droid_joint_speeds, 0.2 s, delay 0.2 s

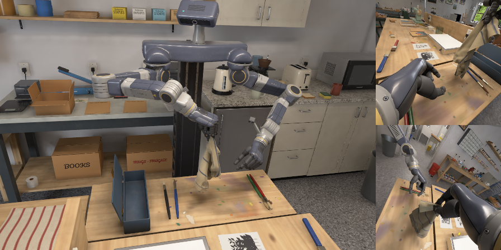R joints 46 93 -84 94 116 -52 -26, 486 -48 293, 1 21 -98, 35 91 20, 0, tips 15 42 125, 16 56 127, 7 45 63, -10 43 56, -22 42 51. L joints 71 69 -115 104 94 -15 20, 457 99 132, -6 -72 -69, -98 17 -9, 17, tips 15 -25 125, 15 -69 125, 6 -44 74, -10 -41 66, -21 -39 60. Torso joints 666. Base. Camera 1336 -342 777, -87 21 -44, 21 98 5

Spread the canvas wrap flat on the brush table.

[0.00, 0.01, 0.01, -0.01, 0.01, -0.01, 0.00, 1.00, 0.000, 0.000, 0.000, 0.000, 0.000, 0.000, 0.000, 0.000, 0.000, 0.000, 0.000, 0.000, 0.000, 0.000, 0.000, -0.11, -0.22, -0.13, 0.02, -0.94, 0.35, 1.27, 0.84, 0.000, 0.015, 0.000, -0.005, -0.012, 0.002, 0.000, 0.000, 0.000, 0.000, 0.000, 0.000, -0.001, 0.000, 0.008, -0.007, 0.000, 0.000, 0.00]
